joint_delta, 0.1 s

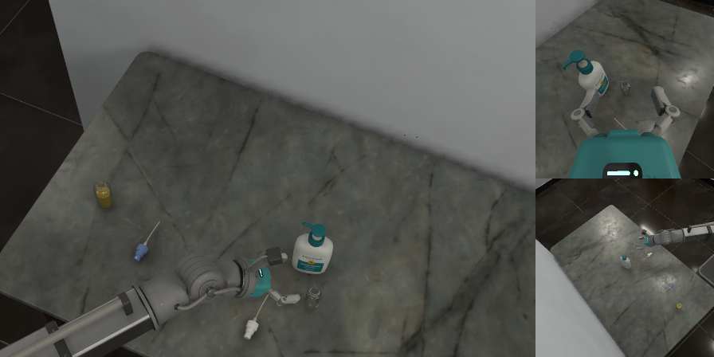R joints 35 118 114 -28 -33 -148, 737 -547 182, 54 -69 -48, -79 -61 0, 70. Torso joints 536. Camera 210 -633 1379, 50 15 -85, 38 -92 7

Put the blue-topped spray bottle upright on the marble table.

R500499499492507506501 T480
